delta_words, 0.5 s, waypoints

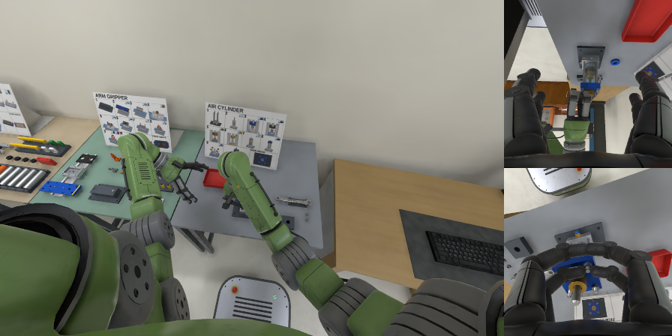R -52 682 323, 0 100 1, -92 0 39, 0, tips 18 -6 129, 18 4 129, -18 11 131, -18 -12 131. L -216 630 378, 64 76 -10, 15 0 99, 126, tips 18 74 147, 18 -74 147, -18 -74 147, -18 74 147. Base. Camera 831, 0 81 59, 100 0 0

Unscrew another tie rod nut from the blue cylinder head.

R near 1 tipaway 0 open 15t500490502i500512502m500505500r500497501 L up 1 tipaway 0 B500500500
